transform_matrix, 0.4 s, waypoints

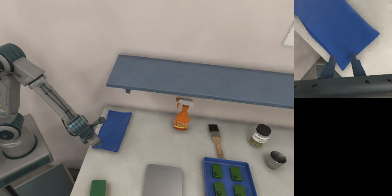R 378 -257 930, 37 12 -92, 4 -99 -11, 35. Camera 138 -886 1811, 49 56 -67, 78 -62 6
matrix: 0.930 0.042 0.366 0.378 -0.003 -0.993 0.121 -0.257 0.368 -0.113 -0.923 0.930; gripper: 0.035

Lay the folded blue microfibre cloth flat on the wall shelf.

matrix: 0.925 -0.303 0.228 0.394 -0.323 -0.945 0.054 -0.259 0.199 -0.123 -0.972 0.933; gripper: 0.039
